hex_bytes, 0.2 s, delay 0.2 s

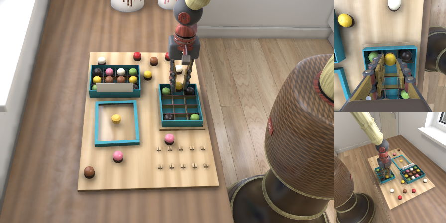R 101 863 920, 1 100 0, 100 0 8, 27. Base. Camera 1722, 5 74 67, 100 -7 0

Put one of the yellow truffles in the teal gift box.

80580183C80880B800AF4800800800
